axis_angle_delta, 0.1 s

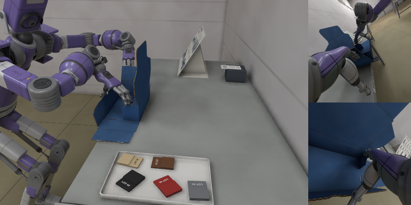R 544 -74 844, 6 -2 -100, 90 -44 6, 96, tips 15 -36 106, 21 130 107, 4 130 108, -12 131 104. L 526 226 870, 9 -30 -95, -25 92 -31, 96, tips 15 13 123, 24 -106 124, 6 -105 125, -10 -40 66. Base. Camera 849 -1053 1300, -13 90 -41, 99 14 1

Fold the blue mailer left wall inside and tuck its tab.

right position: 0.1 0.0 -0.5; rotation: 0.36 0.93 -0.10 1.3; thumb: 0.1 0.1 0.1; index: 0.0 0.0 0.0; middle: -0.1 -0.5 0.3; ring: 0.0 0.0 0.0
left position: 0.1 0.0 0.0; thumb: 0.1 0.0 0.0; index: 0.0 0.0 0.0; middle: 0.0 -0.3 0.0; ring: 0.0 0.0 0.0
